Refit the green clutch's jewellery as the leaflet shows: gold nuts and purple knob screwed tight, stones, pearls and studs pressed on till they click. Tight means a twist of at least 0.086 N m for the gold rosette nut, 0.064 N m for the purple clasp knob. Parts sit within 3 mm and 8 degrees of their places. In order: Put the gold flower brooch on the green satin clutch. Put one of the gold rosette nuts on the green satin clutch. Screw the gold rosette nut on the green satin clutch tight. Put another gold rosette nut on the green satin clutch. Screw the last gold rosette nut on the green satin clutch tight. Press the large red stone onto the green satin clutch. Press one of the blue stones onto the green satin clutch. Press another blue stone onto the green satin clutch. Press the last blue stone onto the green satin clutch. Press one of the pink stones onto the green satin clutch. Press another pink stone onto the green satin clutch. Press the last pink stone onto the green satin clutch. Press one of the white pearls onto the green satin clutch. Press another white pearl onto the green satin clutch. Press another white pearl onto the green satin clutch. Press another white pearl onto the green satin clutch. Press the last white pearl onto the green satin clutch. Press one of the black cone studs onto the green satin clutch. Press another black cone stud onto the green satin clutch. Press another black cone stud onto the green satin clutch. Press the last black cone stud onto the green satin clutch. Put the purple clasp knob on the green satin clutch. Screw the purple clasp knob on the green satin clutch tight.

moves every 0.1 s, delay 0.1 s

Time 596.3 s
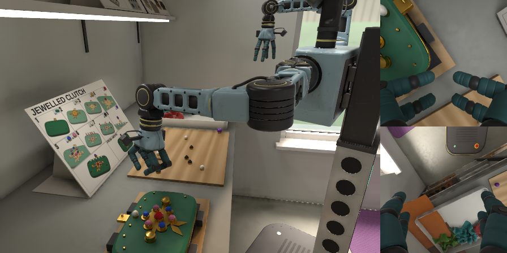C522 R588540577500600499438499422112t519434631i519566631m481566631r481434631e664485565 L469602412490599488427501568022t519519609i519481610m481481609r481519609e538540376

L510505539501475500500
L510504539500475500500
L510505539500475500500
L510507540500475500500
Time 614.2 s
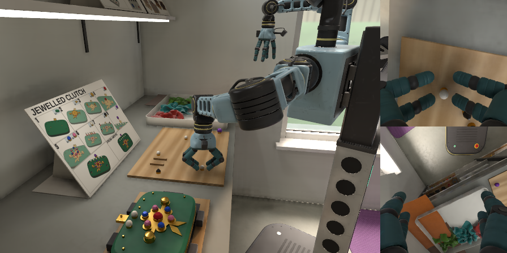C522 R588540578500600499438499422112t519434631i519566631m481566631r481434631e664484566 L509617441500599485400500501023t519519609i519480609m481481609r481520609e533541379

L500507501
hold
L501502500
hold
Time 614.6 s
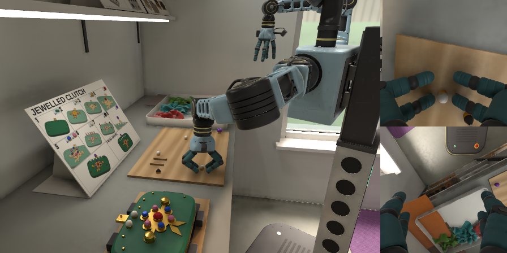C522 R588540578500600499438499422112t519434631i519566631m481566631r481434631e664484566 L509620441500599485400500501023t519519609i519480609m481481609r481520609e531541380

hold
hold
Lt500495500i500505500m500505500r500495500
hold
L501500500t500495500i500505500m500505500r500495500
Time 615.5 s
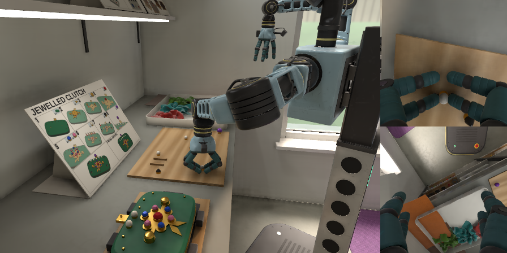C522 R588540578500600499438499422112t519434631i519566631m481566631r481434631e664484566 L509620441500599486400500501006t519511609i519488609m481487610r481513610e531541380

Lt500495500i500505500
Lt500496500i500505500
Lt500500499i500501499m500502499r500498499
Lt500499498i500502497m500505497r500495497
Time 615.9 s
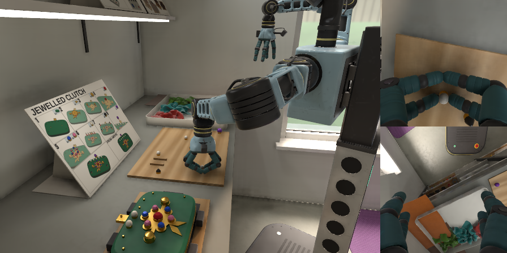C522 R588540578500600499438499422112t519434631i519566631m481566631r481434631e664484566 L509620441500599486400500501000t519506610i519493610m481486609r481514609e531541380

Li500503496
Lt500498498i500503497m500505497r500495497
hold
Lt500498499
hold
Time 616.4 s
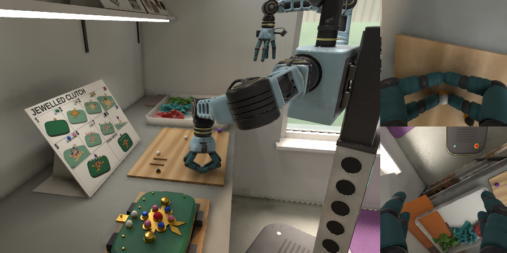C522 R588540578500600499438499422112t519434631i519566631m481566631r481434631e664484566 L509620441500599486400500501000t519506608i519493608m481487609r481513609e531541380

Lm500504498
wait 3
L501498500
L501495500
L501492500
L501490500
L500492500
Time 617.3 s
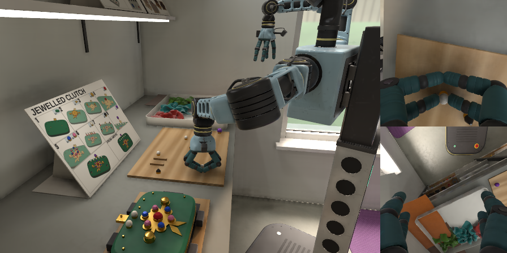C522 R588540578500600499438499422112t519434631i519566631m481566631r481434631e664484566 L509619441500599485400500501000t519506608i519493608m481487609r481513609e532541380

hold
hold
hold
L500495499
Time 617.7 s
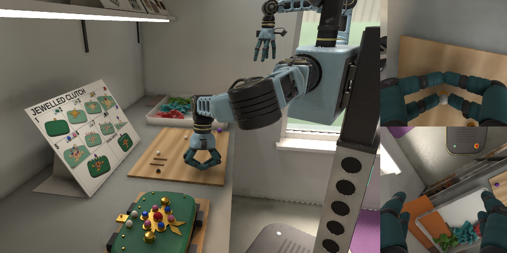C522 R588540578500600499438499422112t519434631i519566631m481566631r481434631e664484566 L509617441500599486400500501000t519506608i519493608m481487609r481513609e532541380

L499492497
L497487492
L494486487
L491484480500502500500
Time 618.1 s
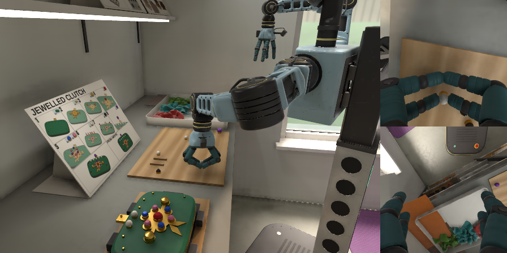C522 R588540578500600499438499422112t519434631i519566631m481566631r481434631e664484566 L508615440500599486400500501000t519506608i519493608m481487609r481513609e533541379

L487484474500505500500e523503487
L483484467500508500500e527504487
L480484461499510500500
L478484457499510500500
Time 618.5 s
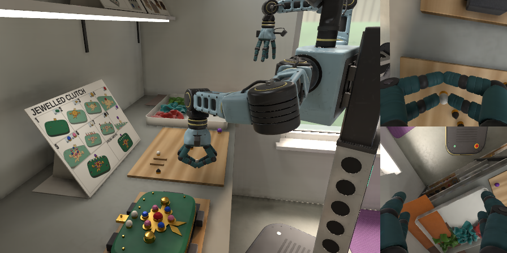C522 R588540578500600499438499422112t519434631i519566631m481566631r481434631e664484566 L503609432500599486400500506000t519506608i519493608m481487609r481513609e540541375

L477486455499510500500
L476487456500510500500
L476488456500511500500e518502494
L476489455499511501500e516503495
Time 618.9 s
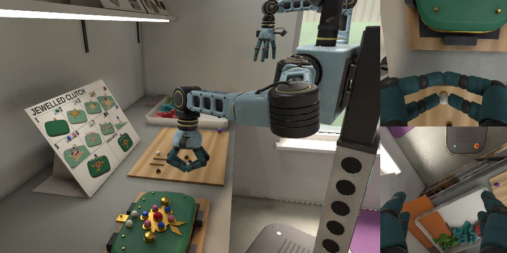C522 R588540578500600499438499422112t519434631i519566631m481566631r481434631e664483566 L495605417499599486402501518000t519506608i519493608m481487609r481513609e549541371

L476490455499511501500
L476491455499511501500
L476491455499511501500
L476492455499510501500e504500499
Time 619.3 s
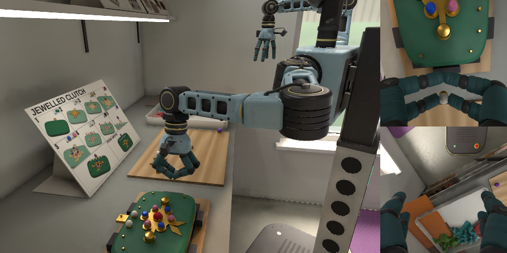C522 R588540577500600499438499422112t519434631i519566631m481566631r481434631e664484566 L487602403497599487405501530000t519506608i519493608m481487609r481513609e553542370

L476491455499510501500e501501500
L475491454500510501500e497501501
L475492454499511500500e493500502
L475493454499511501500
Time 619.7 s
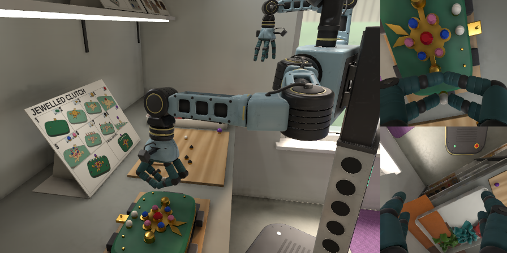C522 R588540577500600499438499422112t519434631i519566631m481566631r481434631e664484566 L479599388495599487409501541000t519506608i519493608m481487609r481513609e554542370

L475495455499511501500
L476496455499511501500
L476497456499511501500
L476499456499511501500e482499506
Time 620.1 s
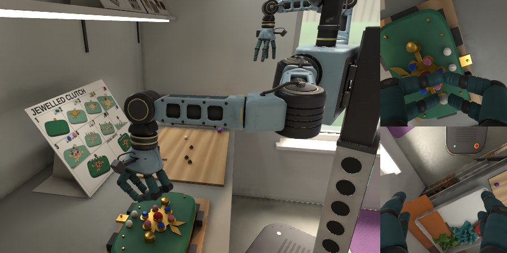C522 R588540577500600499438499422112t519434631i519566631m481566631r481434631e664484566 L471598373494599488415501552000t519506608i519493608m481487609r481513609e551541370

L477501458499510501500e479501508
L479507462499509501500e479502509
L482512468499508501500e479501509
L487518477499506501500
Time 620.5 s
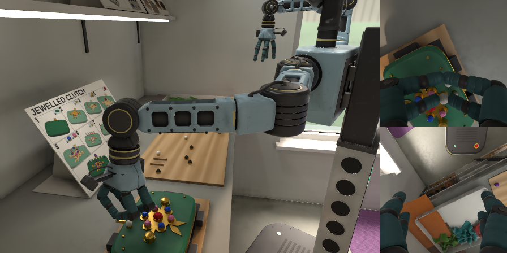C522 R588540577500600499438499422112t519434631i519566631m481566631r481434631e664484566 L463599360493599489421501561000t519506608i519493608m481487609r481513609e544541373

L493521486499504501500
L497519493
L499516498
L500510499
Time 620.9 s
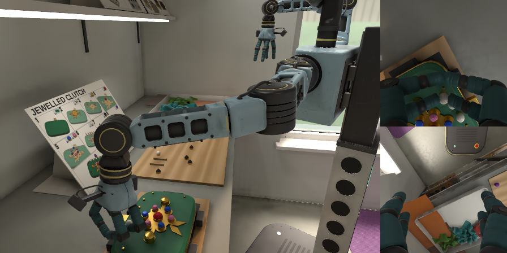C522 R588540577500600499438499422112t519434631i519566631m481566631r481434631e664484566 L460606355492599489424501565000t519506608i519493608m481487609r481513609e539541375

hold
hold
hold
hold
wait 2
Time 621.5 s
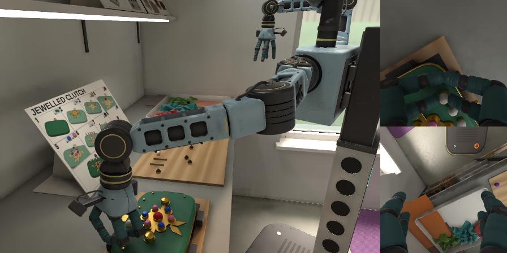C522 R588540577500600499438499422112t519434631i519566631m481566631r481434631e664484566 L460608355491599489424501565000t519506608i519493608m481487609r481513609e539541375

L501500500
L501501500
L501502500
L501502500
L501502500
hold
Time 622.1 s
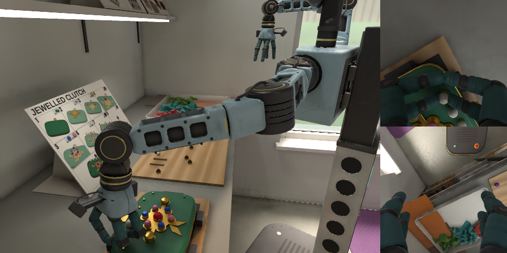C522 R588540577500600499438499422112t519434631i519566631m481566631r481434631e664484566 L460609354491599489424501565000t519506608i519493608m481487609r481513609e539541375

hold
Lr500496498
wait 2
L501500500t500497498i500505497m500506496r500494496
L502502500t500496497i500506496m500508495r500492495
L502503500
